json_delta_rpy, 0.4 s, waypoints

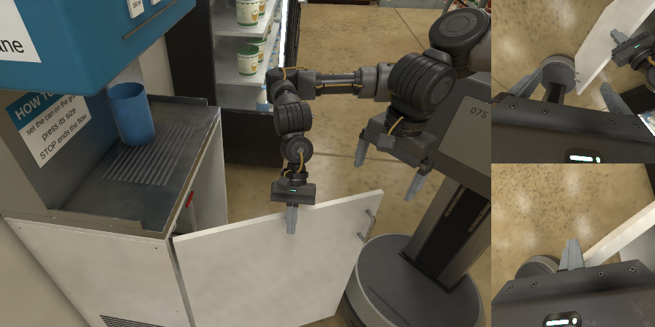R 557 -209 797, 36 42 -83, 68 -73 -8, 0. L 450 -79 1022, 0 0 -100, 0 -100 0, 110. Camera 940 135 1452, -44 -62 -65, -82 58 -1

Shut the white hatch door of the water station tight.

{"right": {"position": {"x": -18.6, "y": -65.9, "z": -1.2}, "rotation": {"roll": -1.4, "pitch": -0.2, "yaw": -9.9}}, "left": {"position": {"x": -0.2, "y": -1.5, "z": -0.1}}}
